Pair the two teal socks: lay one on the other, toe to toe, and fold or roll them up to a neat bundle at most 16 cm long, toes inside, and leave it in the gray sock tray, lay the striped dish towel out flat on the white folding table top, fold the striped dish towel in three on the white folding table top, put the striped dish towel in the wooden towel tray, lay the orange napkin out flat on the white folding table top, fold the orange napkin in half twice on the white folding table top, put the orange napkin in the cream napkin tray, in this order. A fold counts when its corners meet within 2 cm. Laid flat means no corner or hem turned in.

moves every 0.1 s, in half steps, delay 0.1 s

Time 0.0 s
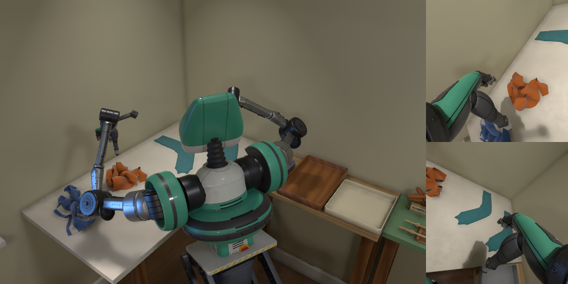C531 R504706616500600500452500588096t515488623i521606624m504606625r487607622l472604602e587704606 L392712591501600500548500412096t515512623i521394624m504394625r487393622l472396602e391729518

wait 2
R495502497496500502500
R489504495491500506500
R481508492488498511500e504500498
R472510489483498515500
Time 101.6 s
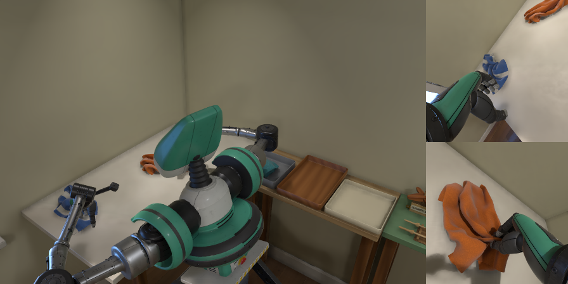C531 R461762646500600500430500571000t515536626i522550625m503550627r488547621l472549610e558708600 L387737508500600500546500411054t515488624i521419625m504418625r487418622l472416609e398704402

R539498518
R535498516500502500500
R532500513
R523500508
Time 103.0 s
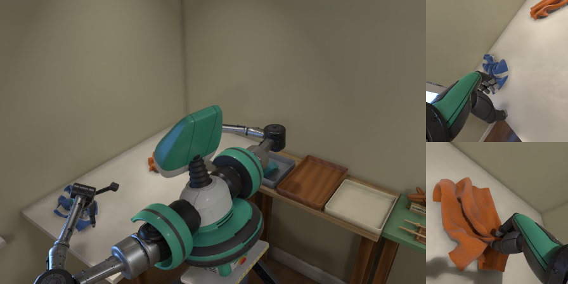C531 R472762650500600500430500572000t515536626i521551626m503553627r487552622l471554610e565705595 L387737508500600500546500411054t515488624i521419625m504418625r487418622l472416609e398704402

Rt500481499i499524500m501519499r500521500l501520500
Rm501513499r502509498l502512499
Rt500493500i500509498m500507499r502504498l502507499
hold
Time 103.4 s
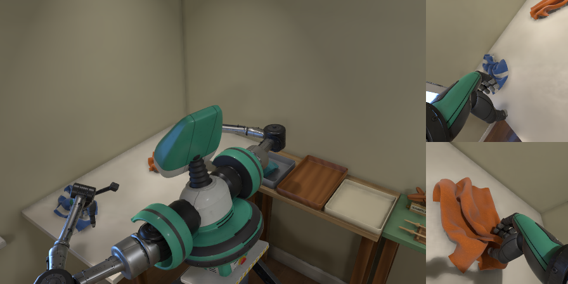C531 R472762650500600500430500572040t515519625i521574626m504573626r488573621l472575610e565705595 L387737508500600500546500411054t515488624i521419625m504418625r487418622l472416609e398704402

Rr500503500
Rm500501500
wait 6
R498476499 Lt500495500i500504500m500504500r500505500l500505500
R499452497 Li500505500m500505500
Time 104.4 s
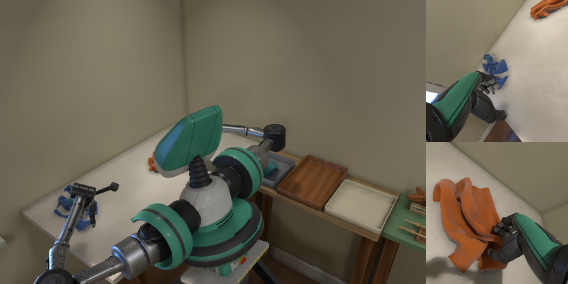C531 R472762650500600500430500572042t515518625i521575625m504575625r488575621l472578609e565705595 L387737508500600500546500411054t515488624i521419625m504418625r487418622l472416609e398704402

R497432493 Lt500495500i500505500m500505500r500505500l500505500
R494428491 Lt500496500i500502500m500501500r500503500
R484440485500496500500 Lt501487498i500506499m500503499
R474458478500492500500 L496500502500498500500t500498500i500501500m500501500
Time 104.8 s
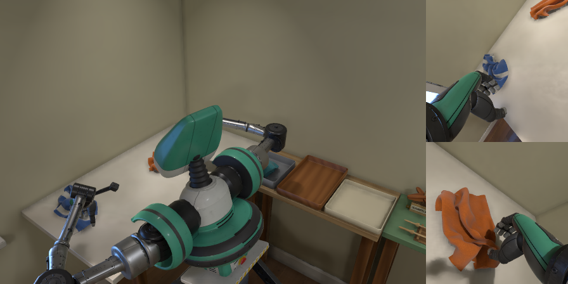C531 R471749649500600500431500572042t515518625i521575625m504575625r488575621l472578609e566704595 L387737508500600500546500411044t515483625i521424625m504424625r487423622l472422609e398704402

R462468466498490499500 L493500503t500491499i500506500m500504500
R452472457498490499500 L491500503500498500500t499506501i500498501m500500501
R439472446500490500500 L488500504500498500500
R432476439500490500500 L485500505500498500500i500497500
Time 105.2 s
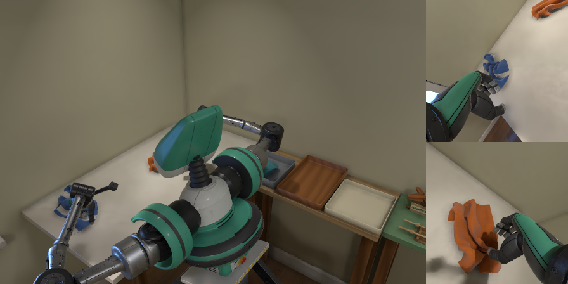C531 R464741642500600500426501567042t515518625i521575625m504575625r488575621l472578609e561705598 L386737508500600500547500412033t515475624i521428625m504426625r487424622l472422609e398704403

R425480435500490500500e450498525 L482500505500498500500
R421484430500490500500 L481500507500498500500
R420484429500490500500 L481500507500498500500
R420490429500490500500e430500524 L481502507500498500500
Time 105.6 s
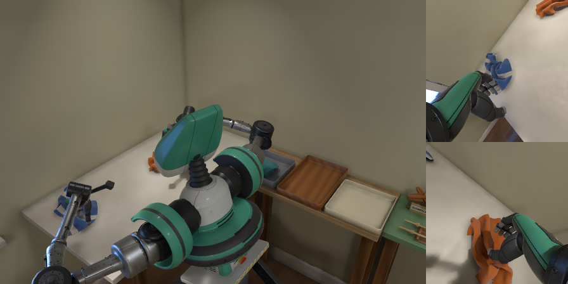C531 R446736626501600500421501561042t515518625i521575625m504575625r488575621l472578609e546705605 L381737510500600500549500413041t514481625i521425625m504425626r487424622l472422609e396704405

R422490433499490502500 L478500507502498501500
R428494434499490502500 L478498507502496501500
R433496438500488500500 L480498509
R437498440500488500500 L481502507500498500500
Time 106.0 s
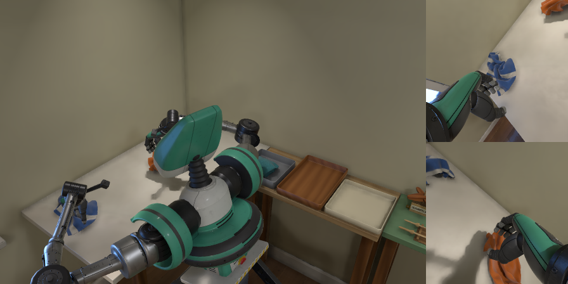C531 R431735613500600500417501555042t515518625i521575625m504575625r488575621l472578609e535705608 L377737511500600500550500413041t514481625i521425625m504425626r487424622l472422609e395705406

R435500441500488500500 L478504507
R437502440500486500500e435496501 L476506508500498500500
R437504440499486502500 L476508508
R437502440501486503500 L476508508500498500500
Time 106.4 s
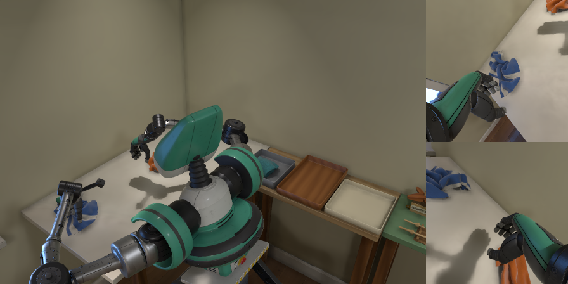C531 R417735600501600500412501547042t515518625i521575625m504575625r488575621l472578609e520705608 L373738513501600500551500414041t514481625i521425625m504425626r487424622l472422609e394705409

R437502440502486501500 L473508509
R438506441500486500500 L473510509500498500500
R442508443499488502500 L473510509
R449508450499490502500e447496482 L475510510
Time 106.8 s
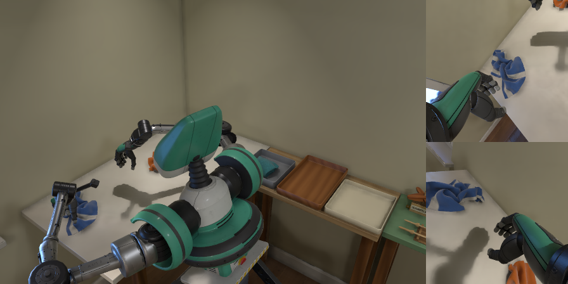C531 R403736587501600500407501537042t515518625i521575625m504575625r488575621l472578609e505706606 L367740515501600500552500415041t514481625i521425625m504425626r487424622l472422609e392706411

R460506462500492500500 L481508507
R473502475502494501500 L488504504502498501500
R487502487 L494502501
L499500502
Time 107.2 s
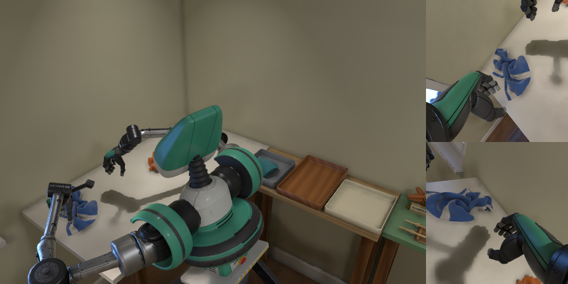C531 R394737578501600500405501531042t515518625i521575625m504575625r488575621l472578609e495705603 L362742516501600500553500415041t514481625i521425625m504425626r487424622l472422609e391707413

hold
hold
R480502490499502502500t500503500i500498500m500497500r500497500l500498500 L496504509t501498500i500503500m500502500r500503500l500503500
R457508482500506500500t500505500i500496500m500496500r500496500l500496500 L492510519t501495500i500502500
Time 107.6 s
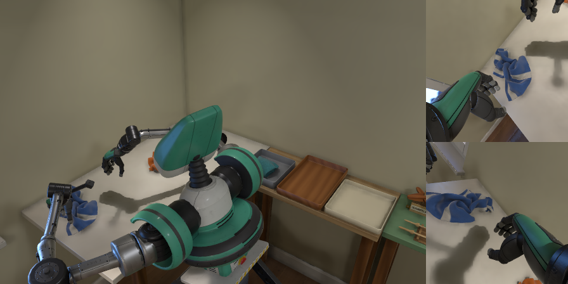C531 R393737578500600500405500531042t515518625i521575625m504575625r488575621l472578609e495705602 L362742517501600501553500415041t514481625i521425625m504425626r487424622l472422609e391707413

R438518474500512500500m500496500l500496500 L489518528498502499500t500498500
R430524471500514500500t500504499i500499500m500499500l500497500 L487524535t500499500i500501500
R433530471500514500500t500501500i500499500m500499500 L488528533499502502500
R439534472501516503500t500503500 L490532530501502503500e491504525
